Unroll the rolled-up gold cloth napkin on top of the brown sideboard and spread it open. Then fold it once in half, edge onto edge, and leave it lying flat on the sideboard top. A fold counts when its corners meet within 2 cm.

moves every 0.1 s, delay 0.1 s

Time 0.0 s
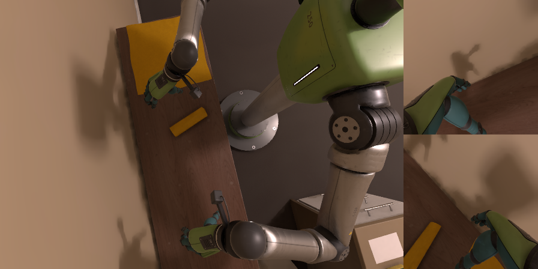C585 R466673300501600500410501456096t515488623i521606624m504606625r487607622l472604602e499652392 L496654197499600500590500544096t515512623i521394624m504394625r487393622l472396602e589647183

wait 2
Ri501500500r500489501l500498501
Ri502500500m501500500r500458494l502476507
Ri502500500m502500500r502437467l506446496
Rm502500500r503449447l507439468
Rr502477457l505461455
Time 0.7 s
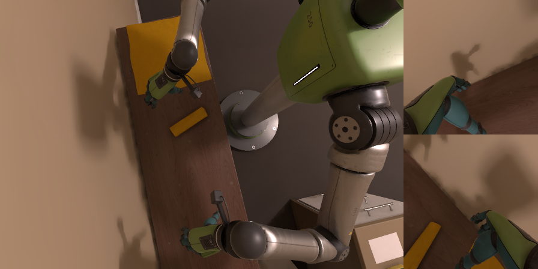C585 R466673300501600500410501456096t515488623i523605624m505606625r488550602l476562606e499652392 L496654197499600500590500544096t515512623i521394624m504394625r487393622l472396602e589647183

Rl501489465
Rr500500496l500500486
Rr500500498l501500496
Rr500500498l501500498
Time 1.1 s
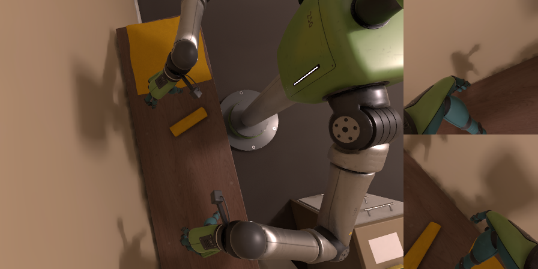C585 R466673300501600500410501456096t515488623i523606624m506606625r490539570l479538563e499652392 L496654197499600500590500544096t515512623i521394624m504394625r487393622l472396602e589647183

Rr500500498l501500498 Li501500500r500511501l500502501
Rr500500498 Li502500500m501500500r500542494l502524507
Rr500500498l500500499 Li502500500m502500500r502563467l506554496
Lr503551448l507561468
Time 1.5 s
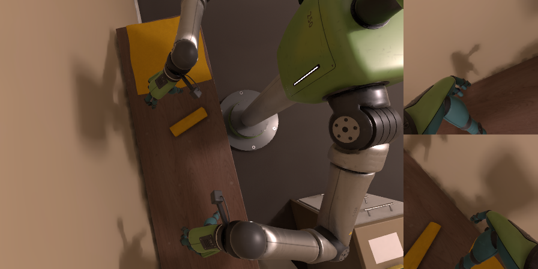C585 R466673300501600500410501456096t515488623i523606624m506606625r490539568l479538561e499652392 L496654197499600500590500544096t515512623i523395624m505394625r488437613l474423609e589647183

Rr500501499l500501499 Ll505539455
Rr500501499 Ll501511465
Ll500500486
Ri500498501 Lr500499495l501500495
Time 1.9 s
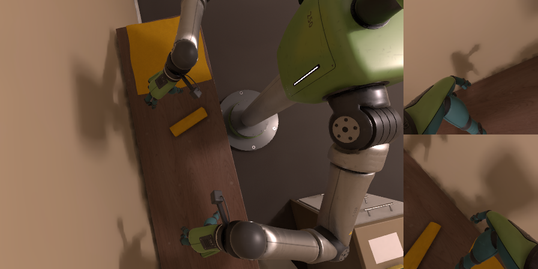C585 R466673300501600500410501456096t515488623i523606624m506606625r490540566l479539560e499652392 L496654197499600500590500544096t515512623i523394624m506394625r490461571l478462563e589647183

R504504499t500501500i500496501m500499500 Ll501499496
R510511498500499500500t500508502i500493502m500496500r500500499l500500499 Lr500500498l501500498
R517519496500498500500t500502501i501497501m500497500l500500499 Lr500500499l500499499
R523525495500498500500t500506501i501495500m500495500l501500500
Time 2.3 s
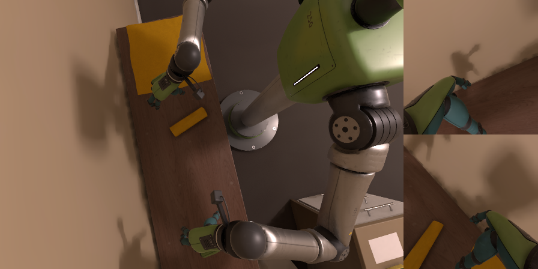C585 R470678299501600500411501454094t515492624i523600626m506603625r490540566l479539559e501655392 L496654197499600500590500544096t515512623i523394624m506394625r490460567l479462560e589647183

R526528495500497500500t500509500i500491499m500491500l500500501
R527530495500497500500t500512500i500491499m500488500
R526529495500498501500t500511500i500491499m500488500
R527529494500497500500t500511500i500489500m500488500
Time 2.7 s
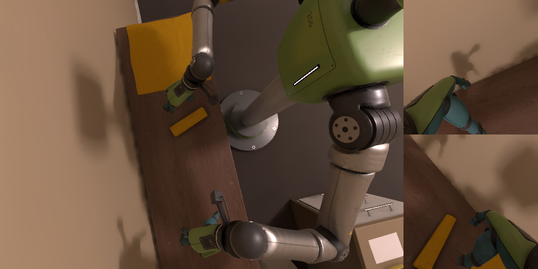C585 R482690297500600500413500451071t515504624i524589625m506591625r490540566l478539560e506663393 L496654197499600500590500544096t515512623i523394624m506394625r490460566l479461560e589647183

R527528494500497500500t500512500i500487500m500488500e510513500
R527529494500497500500t500511500i500488500m500488500
R523525495t500510500i500489500m500488500
R517519496500498500500t500509500i500495500m500495500
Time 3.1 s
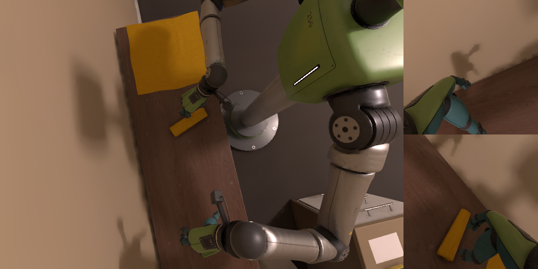C585 R493702294500600500415500448043t515517625i524574625m506576625r490540566l478539560e511669393 L496654197499600500590500544096t515512623i523394624m506394625r490460566l479461560e589647183

R510511498t500502500i500496500m500495500
R504505499t500503500m500497500
R501501500t500504499i500497500m500496499l501500499
Rt501512497i499494499m500494498r500500497l501500497
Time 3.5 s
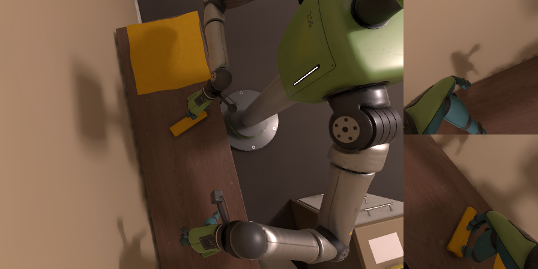C585 R496705294500600500416500446033t515522624i524570625m506571625r490540566l479539560e512671392 L496654197499600500590500544096t515512623i523394624m506394625r490460566l479461560e589647183

Rt500501500i500501500m501500500r500500501l501500500
R500503499i500502500m500501501r500500501l500500501
R499508498
R499514498500501500500
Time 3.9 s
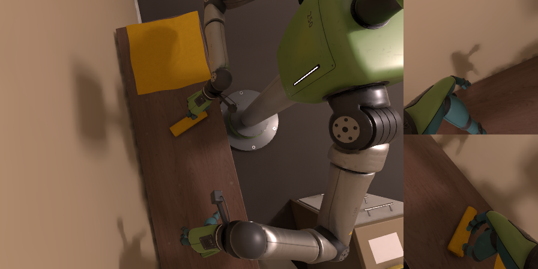C585 R496707293500600500416500446031t515524624i523570625m506570625r490540566l479539560e513672392 L496654197499600500590500544096t515512623i523394624m506394625r490460566l479461560e589647183

R500520499
R500519499
R500515500
R500509500
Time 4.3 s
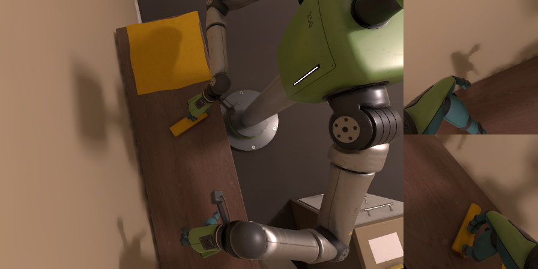C585 R496714293500600500415500447031t515524624i524570625m506570625r490540566l479539560e516674392 L496654197499600500590500544096t515512623i523394624m506394625r490460566l479461560e589647183

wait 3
R500500500
R500501500
hold
R500501500
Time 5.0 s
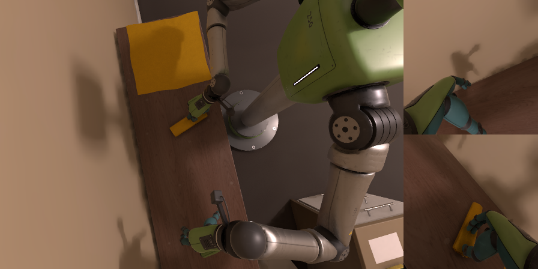C585 R496716293500600500415500447031t515524624i523570625m506570625r490540566l479539560e516675393 L496654197499600500590500544096t515512623i523394624m506394625r490460566l479461560e589647183

R500501500
R500501500
R500501500
R500501500
R500501500
R500502500
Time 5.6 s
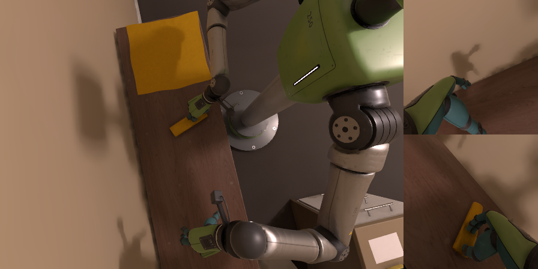C585 R496716293500600500415500447031t515524624i523570625m506570625r490540566l479539560e516675393 L496654197499600500590500544096t515512623i523394624m506394625r490460566l479461560e589647183

hold
hold
Rt500501500
Rt500505500i500496500m500495500
hold
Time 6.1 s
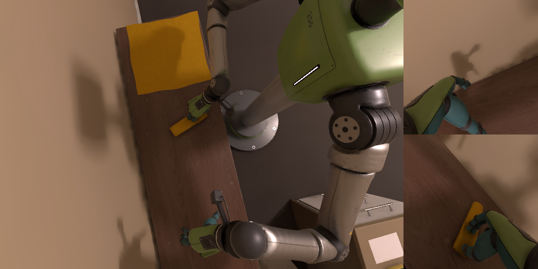C585 R496717293500600500415500447029t515525624i523569625m506569625r490540566l479539560e516675393 L496654197499600500590500544096t515512623i523394624m506394625r490460566l479461560e589647183

Rt500505500i500496500m500495500
R500501500t500501500m500499500
Rt501514496i499494498m500493497r500500499l500500499
Rt503525491i499488497m500488495r500500497l501500497
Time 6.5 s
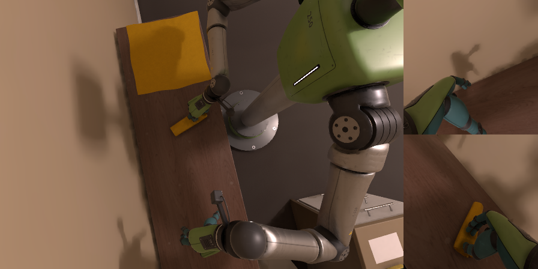C585 R496717293500600500415500447019t515530624i523565625m506564625r490540566l479539560e516675393 L496654197499600500590500544096t515512623i523394624m506394625r490460566l479461560e589647183

Rt503526490i499488496m500488495
Rt502513495i499493498m500493498r500500497
R500501500t500503499i499497499m500498500r500500497l501500497
Rt500499501i500498500m500500501
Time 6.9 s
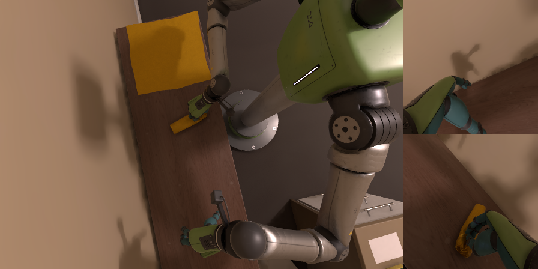C585 R496717293500600500415500447000t517546619i523559623m506556622r490540562l479539556e516675393 L496654197499600500590500544096t515512623i523394624m506394625r490460566l479461560e589647183

R500501500t499496502i500499500m500501501r500500497
R500501500t499495503i500500501m500501502r500501497l500500498
R500502500t499494503i500501501m500502502
Rt499495502l500501499
Rr499501501l500501500
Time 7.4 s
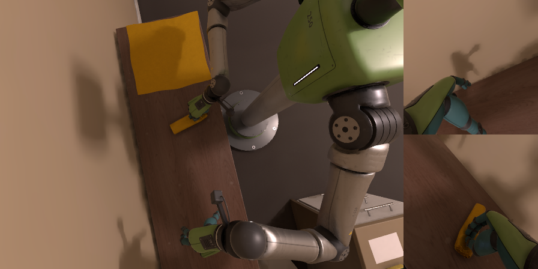C585 R496717293500600500415500447002t516540622i523558624m506557624r490540558l479539553e517675393 L496654197499600500590500544096t515512623i523394624m506394625r490460566l479461560e589647183

R500501500t500497501i501501501r499501502l500501502
Rt500497501r500500503
Rt500497501r500500503l500499503
Rr500500503
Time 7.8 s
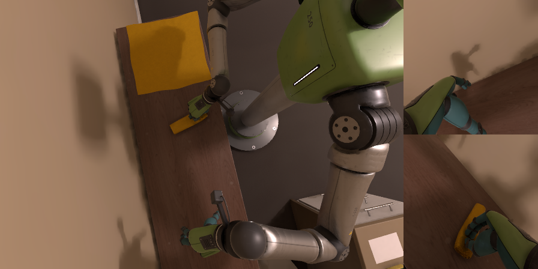C585 R496717293500600500415500447004t515538623i524558625m506557624r490541562l478540556e517675393 L496654197499600500590500544096t515512623i523394624m506394625r490460566l479461560e589647183

Rr500500502
Rr500500502l501500501
Rl501500501
hold
Rt500501500m500500501
Ri499500500r500500498l500500499
Rl500501498
Rr500500498
R500501500t500499500i501500500
hold
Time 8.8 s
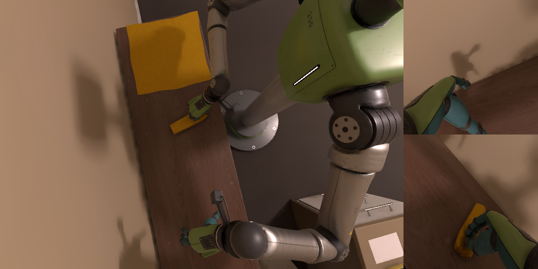C585 R496717293500600500415500447004t515538623i524558625m506556625r490541562l478540556e517675393 L496654197499600500590500544096t515512623i523394624m506394625r490460566l479461560e589647183

Rt500498500i501501500r500500501l500499501
Rt500498501
Rr500500502
Rt500504499i500499500m500499499r500500501
Rt501510497i499496499m500496498r500500499l501501499
Rt501514495i499494498m500494497r500500497l501501498
Ri499495498
Ri499495498r500500497l500500498
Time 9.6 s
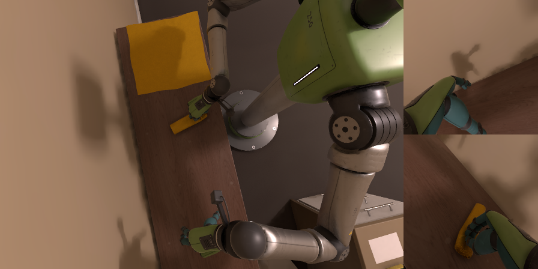C585 R496717293500600500415500447000t516544622i523556624m506554623r490541561l479540555e517675393 L496654197499600500590500544096t515512623i523394624m506394625r490460566l479461560e589647183

Rr500500497l500500498
Rl500501498
Rr500501497l500501498
R500500500l500501498
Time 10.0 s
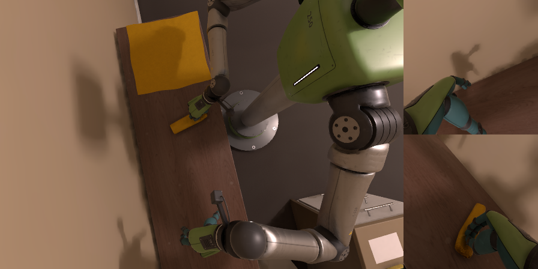C585 R496717293500600500415500447000t516544622i523556624m506554623r490541558l478541553e517675393 L496654197499600500590500544096t515512623i523394624m506394625r490460566l479461560e589647183

R500497500
R500492500r499501499l500501499
R500485500
R500479500r500501499
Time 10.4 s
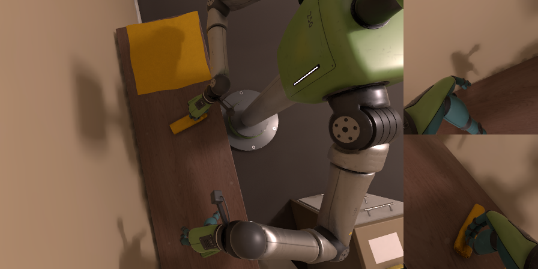C585 R496713293500600500415500447000t516544622i523556624m506554623r490542556l478542551e516674392 L496654197499600500590500544096t515512623i523394624m506394625r490460566l479461560e589647183

R500477500
R501477500
R500476500
R500476500e491492496
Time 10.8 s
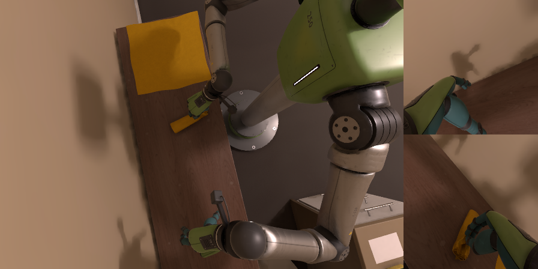C585 R496704293500600500415500447000t516544622i523556624m506554623r490543556l478542551e513672391 L496654197499600500590500544096t515512623i523394624m506394625r490460566l479461560e589647183

R500480500500500500500e492492496
R500484500e494494497
R501491500
hold
